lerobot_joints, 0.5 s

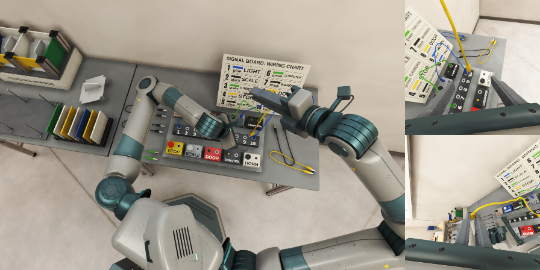R joints 122 43 -70 109 -62 59 -89, 507 -21 607, 31 81 -50, 0 -53 -85, 12. L joints 83 23 -65 131 -111 93 -125, 514 -34 255, 39 -41 -82, -72 -69 0, 100. Torso joints 713. Base. Camera 150 -52 1157, 30 17 -94, 50 -87 0
{"right_j1.pos": 121.6, "right_j2.pos": 42.8, "right_j3.pos": -70.0, "right_j4.pos": 108.7, "right_j5.pos": -61.8, "right_j6.pos": 59.2, "right_j7.pos": -89.0, "right_grip.pos": 10, "left_j1.pos": 82.8, "left_j2.pos": 23.1, "left_j3.pos": -64.8, "left_j4.pos": 130.9, "left_j5.pos": -110.6, "left_j6.pos": 92.5, "left_j7.pos": -124.6, "left_grip.pos": 78, "t1.pos": 713.5, "forward.pos": 0.0, "left.pos": 0.0, "turn_left.pos": 0.0}

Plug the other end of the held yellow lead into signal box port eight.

{"right_j1.pos": 121.7, "right_j2.pos": 42.8, "right_j3.pos": -70.1, "right_j4.pos": 108.8, "right_j5.pos": -61.9, "right_j6.pos": 59.2, "right_j7.pos": -88.9, "right_grip.pos": 0, "left_j1.pos": 82.8, "left_j2.pos": 23.1, "left_j3.pos": -64.8, "left_j4.pos": 130.9, "left_j5.pos": -110.6, "left_j6.pos": 92.5, "left_j7.pos": -124.6, "left_grip.pos": 78, "t1.pos": 713.5, "forward.pos": 0.1, "left.pos": 0.1, "turn_left.pos": 0.0}
